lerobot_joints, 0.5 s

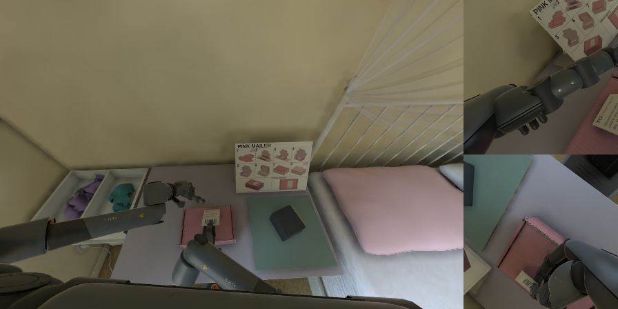R joints -4 0 -64 94 138 79 60, 342 106 904, 98 2 -22, -22 -15 -97, 0, tips 19 39 123, 24 52 121, 6 50 118, -14 62 121. L joints 17 72 -66 117 13 -36 68, 450 227 922, -8 -5 -100, -97 24 7, 39, tips 125 -13 39, 26 -69 125, 6 -69 125, -15 -70 121. Torso joints 844. Base. Head 3 48. Camera 129 5 1597, 67 3 -74, 5 -100 0
{"right_j1.pos": -4.1, "right_j2.pos": -0.5, "right_j3.pos": -64.2, "right_j4.pos": 94.0, "right_j5.pos": 137.6, "right_j6.pos": 78.8, "right_j7.pos": 60.0, "right_grip.pos": 0, "right_thumb_x.pos": 19.0, "right_thumb_y.pos": 39.3, "right_thumb_z.pos": 122.8, "right_index_x.pos": 24.0, "right_index_y.pos": 51.8, "right_index_z.pos": 120.5, "right_middle_x.pos": 5.6, "right_middle_y.pos": 50.4, "right_middle_z.pos": 117.9, "right_ring_x.pos": -13.9, "right_ring_y.pos": 62.1, "right_ring_z.pos": 121.0, "left_j1.pos": 17.2, "left_j2.pos": 72.3, "left_j3.pos": -66.0, "left_j4.pos": 116.8, "left_j5.pos": 13.0, "left_j6.pos": -36.2, "left_j7.pos": 68.4, "left_grip.pos": 41, "left_thumb_x.pos": 125.3, "left_thumb_y.pos": -13.5, "left_thumb_z.pos": 38.9, "left_index_x.pos": 25.5, "left_index_y.pos": -69.0, "left_index_z.pos": 124.8, "left_middle_x.pos": 5.6, "left_middle_y.pos": -69.2, "left_middle_z.pos": 124.8, "left_ring_x.pos": -14.6, "left_ring_y.pos": -69.8, "left_ring_z.pos": 121.1, "t1.pos": 844.1, "forward.pos": 0.0, "left.pos": 0.0, "turn_left.pos": 0.0, "pan.pos": 3.0, "tilt.pos": 48.1}

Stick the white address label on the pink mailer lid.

{"right_j1.pos": -4.1, "right_j2.pos": -0.2, "right_j3.pos": -64.2, "right_j4.pos": 93.5, "right_j5.pos": 137.8, "right_j6.pos": 78.1, "right_j7.pos": 60.0, "right_grip.pos": 0, "right_thumb_x.pos": 20.4, "right_thumb_y.pos": 49.5, "right_thumb_z.pos": 118.9, "right_index_x.pos": 24.1, "right_index_y.pos": 47.6, "right_index_z.pos": 118.1, "right_middle_x.pos": 5.6, "right_middle_y.pos": 47.2, "right_middle_z.pos": 116.0, "right_ring_x.pos": -14.3, "right_ring_y.pos": 62.6, "right_ring_z.pos": 121.0, "left_j1.pos": 15.9, "left_j2.pos": 71.5, "left_j3.pos": -66.2, "left_j4.pos": 119.2, "left_j5.pos": 12.7, "left_j6.pos": -40.1, "left_j7.pos": 70.3, "left_grip.pos": 41, "left_thumb_x.pos": 124.9, "left_thumb_y.pos": -14.2, "left_thumb_z.pos": 38.8, "left_index_x.pos": 25.2, "left_index_y.pos": -68.9, "left_index_z.pos": 124.8, "left_middle_x.pos": 5.6, "left_middle_y.pos": -69.1, "left_middle_z.pos": 124.8, "left_ring_x.pos": -15.0, "left_ring_y.pos": -69.7, "left_ring_z.pos": 121.1, "t1.pos": 844.1, "forward.pos": 0.0, "left.pos": 0.0, "turn_left.pos": 0.0, "pan.pos": 3.2, "tilt.pos": 48.0}
